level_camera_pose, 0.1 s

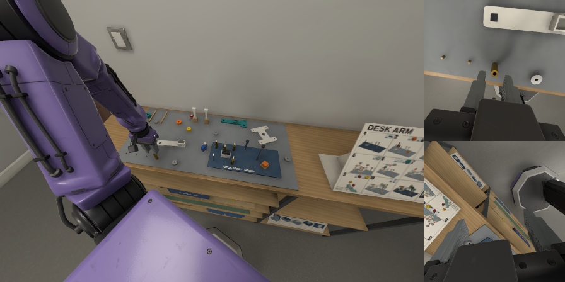R 468 313 21, 0 100 0, -64 0 -77, 94. L -274 532 369, 0 100 0, 99 0 -17, 30. Base. Head 34 52. Camera 615, 0 78 62, 100 0 0
R617578255500600500436500423094 L432633342500600500599500483030 B500500500 E500500

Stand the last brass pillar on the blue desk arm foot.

L432637342500600500599500483030
